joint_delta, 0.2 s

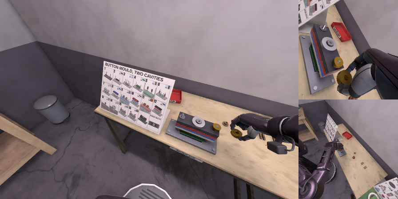R joints 112 71 -111 130 -101 52 -152, 427 -175 194, 0 0 -100, 81 59 0, 15, tips 13 20 105, 13 58 105, 6 38 53, -8 35 47, -18 35 43. Torso joints 680. Base. Camera 123 31 562, 63 30 -72, 43 -90 0

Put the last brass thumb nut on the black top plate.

R480408521470528474475485t501515497i502486496r500500500l500500500 B500500500
